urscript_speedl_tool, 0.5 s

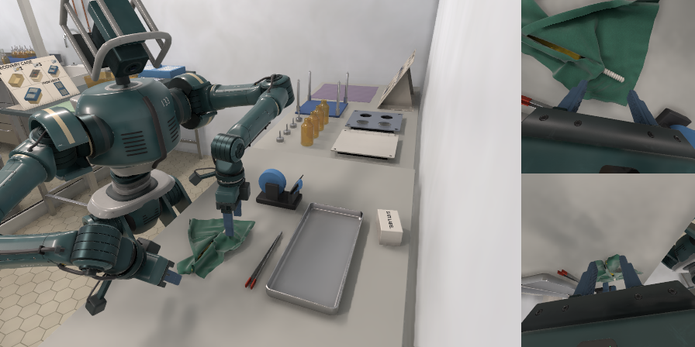R -220 504 506, 23 82 52, -91 0 40, 40. L -95 519 705, -2 100 1, 18 -1 98, 72. Base. Camera 1440, -2 48 88, 100 5 0

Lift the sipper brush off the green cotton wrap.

speedl(in_tool([0.000, 0.000, 0.000, 0.00, 0.00, 0.00]), a=5) # right
rq_move(155) # right
speedl(in_tool([0.008, 0.003, -0.002, 0.08, 0.07, -0.52]), a=5) # left
rq_move(117) # left
set_base([0.000, 0.000, 0.000])
